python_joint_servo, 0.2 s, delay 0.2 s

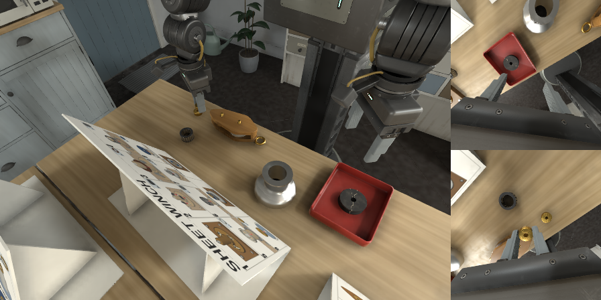R joints 115 7 -127 104 -52 17 -156, 500 -90 82, 0 0 -100, -33 -94 0, 27. L joints 129 48 -121 131 -73 19 131, 411 318 173, 0 0 -100, -61 -79 1, 76. Torso joints 723. Base. Camera 795 387 546, -39 -50 -78, -73 68 -8
right.servo_j([2.012, 0.116, -2.212, 1.814, -0.910, 0.293, -2.722])
right.gripper.move(0.027)
left.servo_j([2.252, 0.834, -2.109, 2.281, -1.273, 0.332, 2.285])
left.gripper.move(0.076)
torso.move(0.723)
base.move(0.000, 0.000, 0.000)

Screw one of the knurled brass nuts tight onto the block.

right.servo_j([2.015, -0.029, -2.151, 1.817, -0.897, 0.298, -2.795])
right.gripper.move(0.000)
left.servo_j([2.253, 0.834, -2.108, 2.282, -1.274, 0.333, 2.286])
